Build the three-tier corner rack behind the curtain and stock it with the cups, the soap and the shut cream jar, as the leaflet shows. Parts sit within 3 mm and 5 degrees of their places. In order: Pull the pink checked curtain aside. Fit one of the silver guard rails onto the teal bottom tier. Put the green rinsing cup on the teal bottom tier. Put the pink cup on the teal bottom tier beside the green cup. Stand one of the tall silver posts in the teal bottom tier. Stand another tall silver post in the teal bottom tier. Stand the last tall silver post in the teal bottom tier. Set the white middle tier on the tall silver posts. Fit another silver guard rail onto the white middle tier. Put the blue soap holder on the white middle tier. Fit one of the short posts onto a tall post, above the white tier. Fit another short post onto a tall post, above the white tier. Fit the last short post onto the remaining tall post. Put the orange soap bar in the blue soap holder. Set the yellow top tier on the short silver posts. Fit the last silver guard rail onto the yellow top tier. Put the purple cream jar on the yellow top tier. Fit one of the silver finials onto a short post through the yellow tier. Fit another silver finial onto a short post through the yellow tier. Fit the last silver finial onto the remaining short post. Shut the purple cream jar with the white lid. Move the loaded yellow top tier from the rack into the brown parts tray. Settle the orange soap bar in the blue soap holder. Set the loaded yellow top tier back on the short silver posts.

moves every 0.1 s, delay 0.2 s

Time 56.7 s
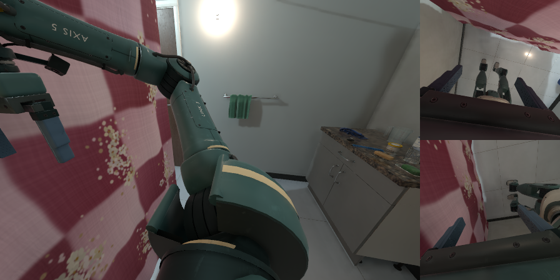C525 R426531300500600500599500485110e481502344 L405537202497600502515498599110e425509134 E420526

hold
hold
L500500500
B500499500
B500498500
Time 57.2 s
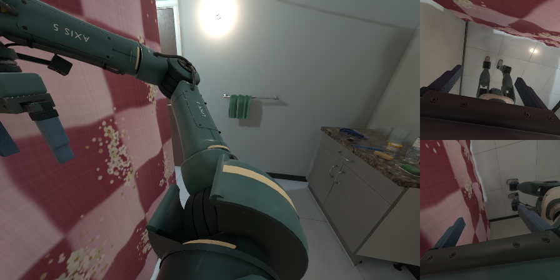C525 R426531300500600500598500482110e481502344 L405538202499600500518500598110e425508135 E420526

B501496500
B501494500
B500492500
B500491500
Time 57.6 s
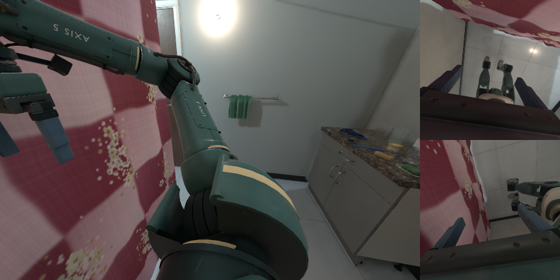C525 R426531300500600500598500483110e481502344 L405538202499600500518500598110e425508135 E420526

B500489500
B500487500
B500486500
R500500501 B501484500
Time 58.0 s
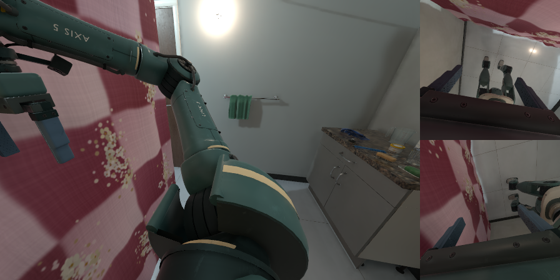C525 R426531300500600500598500483110e481502343 L405538202499600500518500598110e425508134 E420526

B501483500
B500481500
B500480500
B501478500
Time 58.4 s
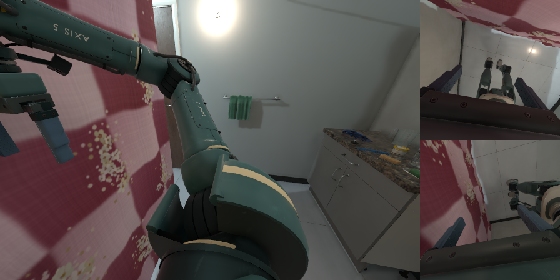C525 R426531300500600500598500483110e481502343 L405538202499600500518500598110e425508134 E420526

B501476500
B500475500
B500474500
B501473500
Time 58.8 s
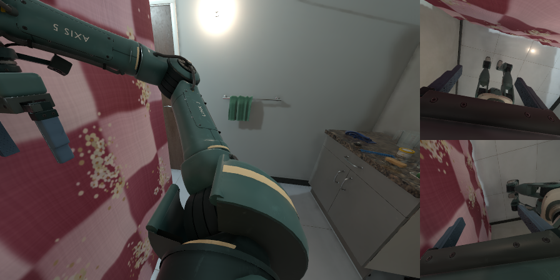C525 R426531300500600500598500483110e481502342 L405538202499600500518500598110e425508134 E420526

B501471500
B501470500
B501469500
B501467500
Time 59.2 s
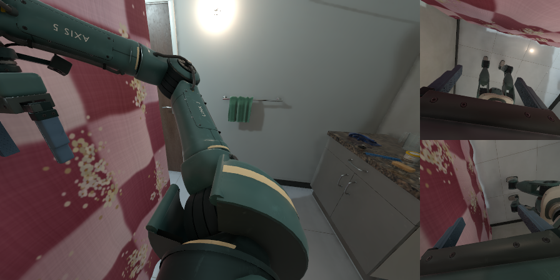C525 R426531300500600500598500483110e481502342 L405538202499600500518500598110e425508133 E420526

B500466499
B500465499
B501465500
B501464500
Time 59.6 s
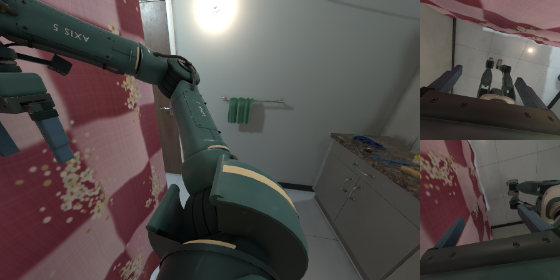C525 R426531300500600500598500483110e481502342 L405538202499600500518500598110e425508133 E420526

B501463500
B501462500
B501461500
B501461500
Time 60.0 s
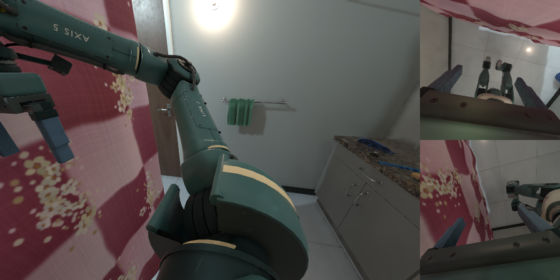C525 R426531300500600500598500483110e481502342 L405538202499600500518500598110e425508133 E420526

B501460500
B501460500
B501459500
B501458500
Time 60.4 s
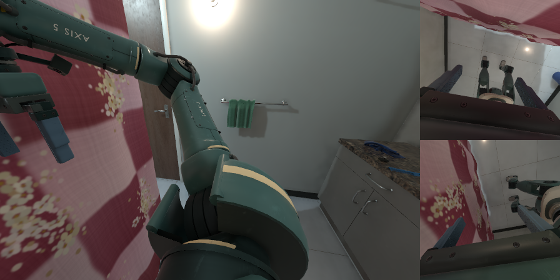C525 R426531300500600500598500483110e481502342 L405538202499600500518500598110e425508133 E420526

B501458499
B501458499
B501458500
B501458500
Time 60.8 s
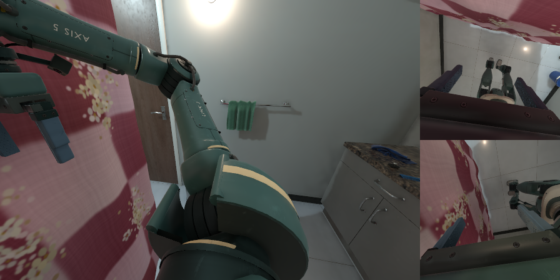C525 R426531300500600500598500483110e481502341 L405538202499600500518500598110e425508133 E420526

B501458500
B501458500
B501458500
B501458500
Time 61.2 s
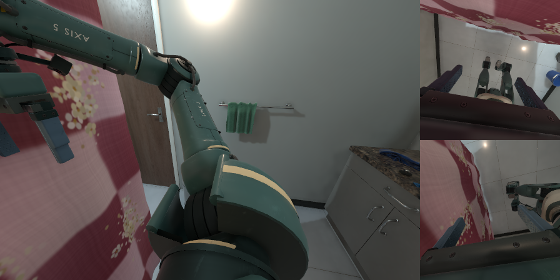C525 R426531300500600500598500483110e481502342 L405538202499600500518500598110e425508133 E420526

B501458500
B501459500
B501459499
B501460499
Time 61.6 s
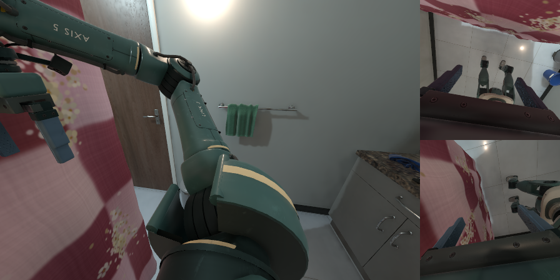C525 R426531300500600500598500483110e481502342 L405538202499600500518500598110e425508133 E420526

B501460500
B501461500
B501461500
B501462500
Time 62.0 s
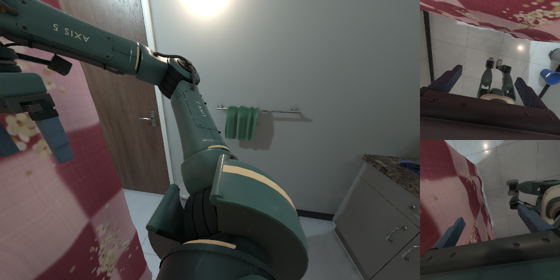C525 R426531300500600500598500483110e481502342 L405538202499600500518500598110e425508133 E420526

B501463500
B501464500
B501464500
B501465500
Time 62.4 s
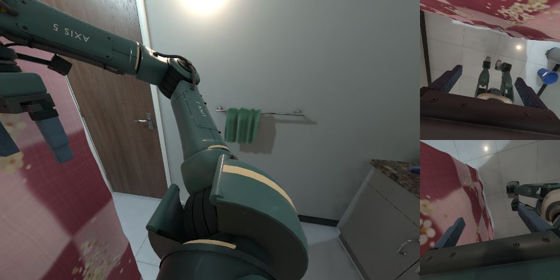C525 R426531300500600500598500483110e481502342 L405538202499600500518500598110e425508133 E420526

B501467500
B500468500
B500469500
B501470500
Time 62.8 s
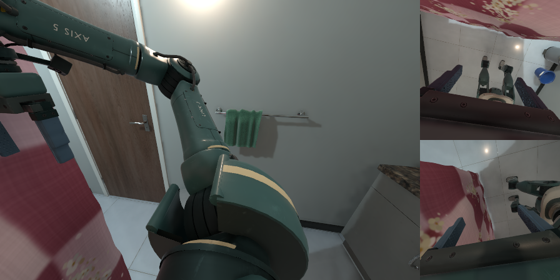C525 R426531300500600500598500483110e481502342 L405538202499600500518500598110e425508133 E420526

B501471499
B501472499
B500474500
B501475500
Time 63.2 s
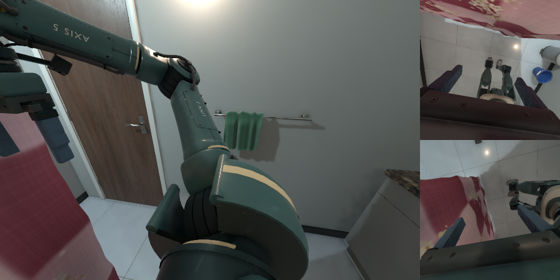C525 R426531300500600500598500483110e481502342 L405538202499600500518500598110e425508133 E420526

B501477500
B501478500
B500480500
B500481500
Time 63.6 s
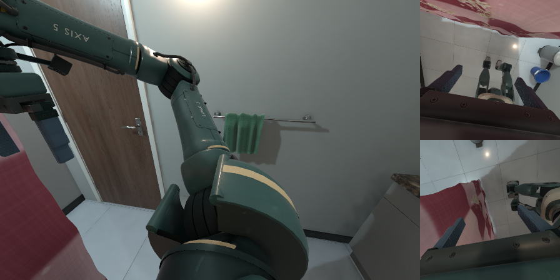C525 R426531300500600500598500483110e481502343 L405538202499600500518500598110e425508134 E420526

B500483500
B500484500
B500486500
B501487500
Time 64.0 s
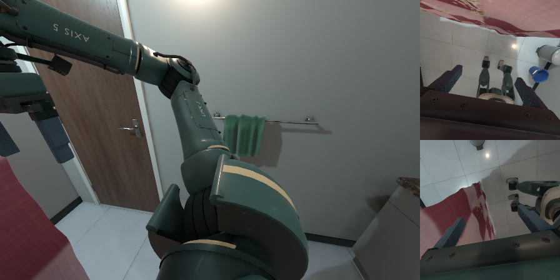C525 R426531300500600500598500483110e481502343 L405538202499600500518500598110e425508134 E420526

B501489500
B500491500
B500493500
B500494500
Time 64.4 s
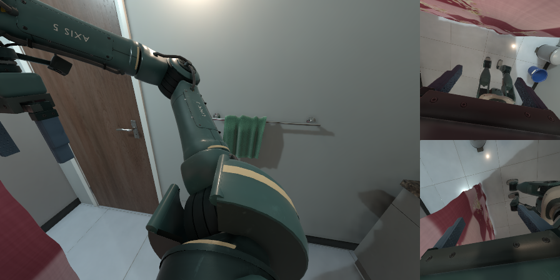C525 R426531300500600500598500483110e481502343 L405538202499600500518500598110e425508134 E420526

B500496500
hold
hold
hold
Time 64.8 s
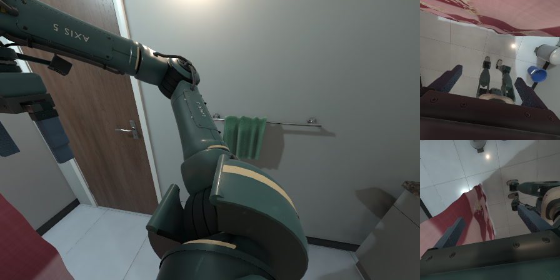C525 R426531300500600500598500483110e481502343 L405538202499600500518500598110e425508135 E420526

E505497
E525484
E557465
E591443
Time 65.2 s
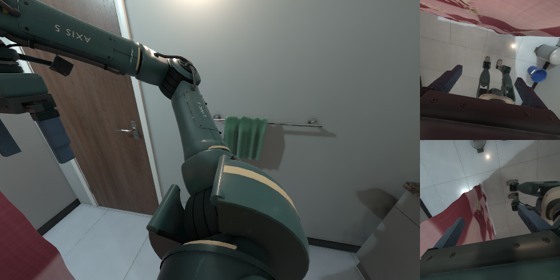C525 R427531301500600500598500482110e483503344 L405538203499600500519500598110e424508136 E421525

E619427
E633418
E631419
E613430
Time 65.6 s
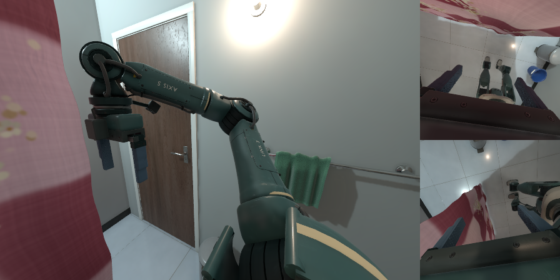C511 R460537322500600500584500446110e528509341 L404544239499600500554500584110e396514169 E443512

E581450
hold
hold
hold
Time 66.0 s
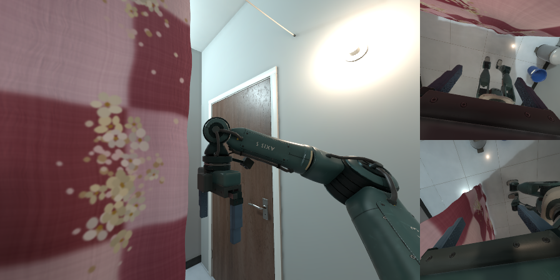C495 R507544330500600500552500415110e577516317 L421551281499600500585500552110e383521222 E469496

hold
hold
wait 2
R501495503499502503500
R502488507498503506500
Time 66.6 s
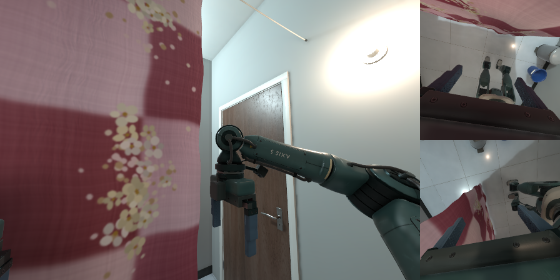C494 R512545330500600500548500413110e581517314 L423552284499600500588500548110e383522227 E471494

R503481512497505510500
R502477514497507513500
R502475516496508515500
R503474516496507515500
